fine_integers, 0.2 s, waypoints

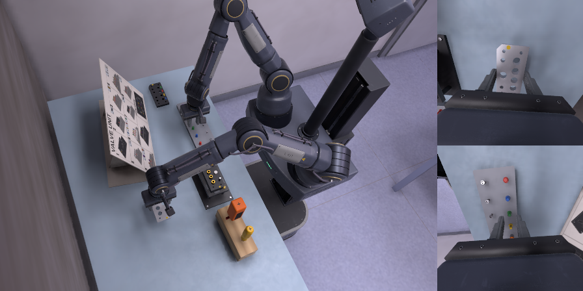R 377 -240 72, 0 0 -100, 100 -2 0, 26. L 631 42 72, 0 -1 -100, 100 -1 0, 58. Base. Camera 773 490 1349, -30 -40 -86, -90 42 12
37700,-24046,7184,-22436,-21973,-65,2566,63063,4245,7227,22310,22050,-64,5785,0,0,0

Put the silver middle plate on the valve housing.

37670,-24052,7204,-22436,-21976,-74,2620,59743,3788,10691,22400,22039,-38,4379,-13,4,4
